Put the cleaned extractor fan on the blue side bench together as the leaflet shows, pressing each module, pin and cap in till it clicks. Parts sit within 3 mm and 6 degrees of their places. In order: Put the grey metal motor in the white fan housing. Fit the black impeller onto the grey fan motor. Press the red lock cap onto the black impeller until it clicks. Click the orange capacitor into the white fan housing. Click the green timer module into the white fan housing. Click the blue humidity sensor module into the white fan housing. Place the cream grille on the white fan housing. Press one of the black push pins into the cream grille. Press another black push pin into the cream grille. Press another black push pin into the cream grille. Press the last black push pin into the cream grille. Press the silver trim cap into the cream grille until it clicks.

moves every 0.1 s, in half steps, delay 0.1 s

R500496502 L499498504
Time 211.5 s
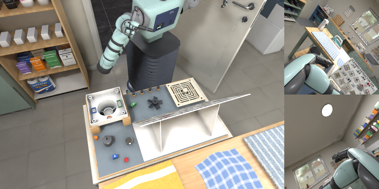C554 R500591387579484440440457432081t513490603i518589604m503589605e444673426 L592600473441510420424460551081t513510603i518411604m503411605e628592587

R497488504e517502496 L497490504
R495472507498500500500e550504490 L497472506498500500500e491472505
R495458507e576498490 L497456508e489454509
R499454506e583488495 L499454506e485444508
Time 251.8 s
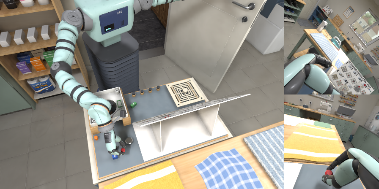C554 R478676307549587493488499401005t513525604i513548605m506538553e403639384 L593590473441510420424460551081t513510603i518411604m503411605e567629562

R458442589502474500500
R456450591502472500500
R455458595504472501500
R453468599504472501500
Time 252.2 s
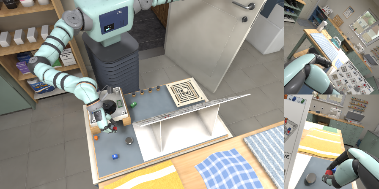C554 R469662329550587502508498400005t513525604i513548605m506538553e377631388 L593590473441510420424460551081t513510603i518411604m503411605e567629562

R451480600502474500500
R453496597502476500500
R456518589504478501500
R464532572504484501500
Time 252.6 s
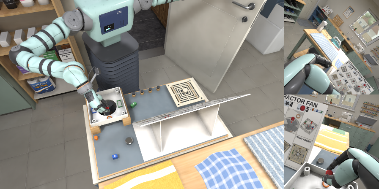C554 R459660350548587511525498403004t513526604i513548605m506538553e360623396 L593590473441510420424460551081t513510603i518411604m503411605e567629562

R480536542504490499500
R492530517
R498516504502498500500
R498504502
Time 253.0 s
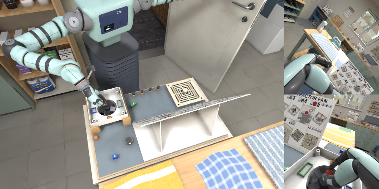C554 R455667358548586515531499405004t513526604i513548605m506538553e357622399 L593590473441510420424460551081t513510603i518411604m503411605e567629562

hold
hold
R500498502501500496500
R502500500499500492500
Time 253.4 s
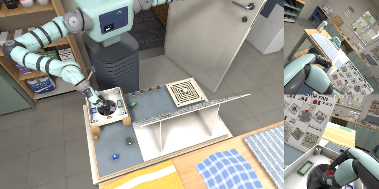C554 R455668358548587516532500405004t513526604i513548605m506538553e357622399 L593590473441510420424460551081t513510603i518411604m503411605e567629562

R504500499499500490500
R502500498499500492500
R500506500501500494500
R500512502t502511497i501491497
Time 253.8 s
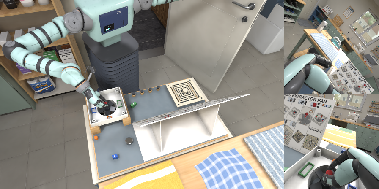C554 R456668358553584516532498405004t513526604i513548605m506538553e356624399 L593590473441510420424460551081t513510603i518411604m503411605e567629562

R500514502
R498512502
hold
hold
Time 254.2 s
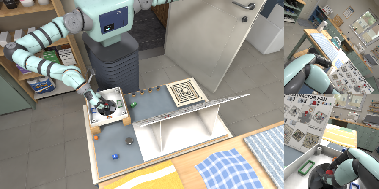C554 R456672358554583516531498405004t514526604i513548605m506538553e356626399 L593590473441510420424460551081t513510603i518411604m503411605e567629562

hold
hold
hold
R500498500
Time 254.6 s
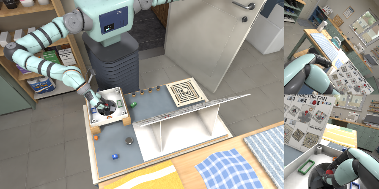C554 R456672358554583516531498405004t514527604i513548606m506538553e356626399 L593590473441510420424460551081t513510603i518411604m503411605e567629562

hold
hold
hold
R498496502t500505499i501495498
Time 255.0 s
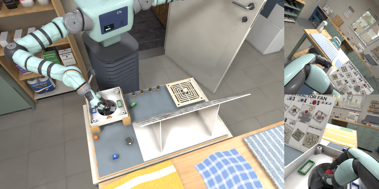C554 R457672357554583516532498405004t514527604i513548606m506538553e356626399 L593590473441510420424460551081t513510603i518411604m503411605e567629562

R498494502t499500500i500499500
Rt500499500i500501500
Rt500499500i500502500
Rt501498500i500502500
